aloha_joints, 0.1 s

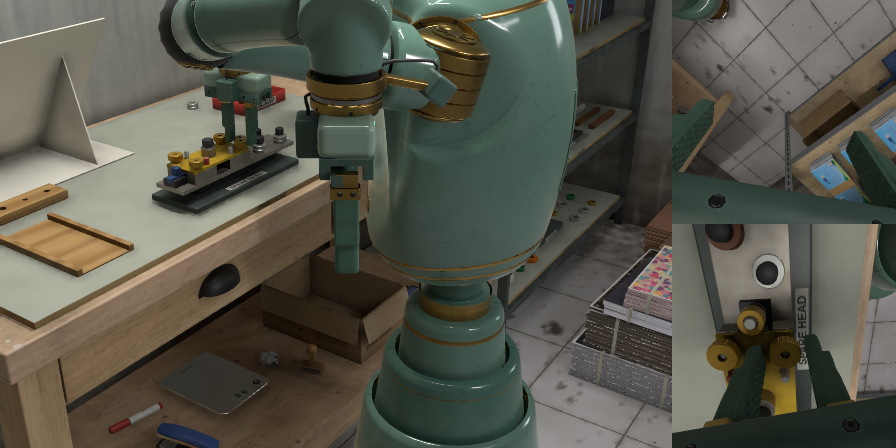R joints 89 43 -84 126 -133 115 159, 378 -155 102, 0 0 -100, -91 42 0, 33. L joints 112 15 67 111 24 128 3, 184 577 276, 0 0 -100, 0 100 0, 110. Torso joints 329. Base. Camera 180 1317 638, 2 -90 -43, -100 -2 -1
[1.956, 0.263, 1.169, 1.936, 0.417, 2.228, 0.059, 1.00, 1.549, 0.758, -1.467, 2.206, -2.328, 2.010, 2.779, 0.30, 0.329, 0.000, 0.000, 0.000]

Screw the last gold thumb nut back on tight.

[1.956, 0.262, 1.169, 1.937, 0.417, 2.228, 0.059, 1.00, 1.562, 0.760, -1.480, 2.207, -2.315, 1.995, 2.692, 0.35, 0.329, 0.000, 0.000, 0.001]
